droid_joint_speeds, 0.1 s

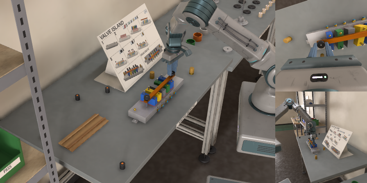R joints -10 52 -50 110 56 46 136, 488 -224 101, 0 -1 -100, 47 88 -1, 27. Torso joints 601. Base. Camera 297 1271 1148, 18 -77 -62, -97 -23 0

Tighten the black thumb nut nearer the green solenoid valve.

[-0.01, 0.01, -0.01, 0.00, 0.00, 0.01, 0.02, 1.00, 0.000, 0.000, 0.000, 0.00]
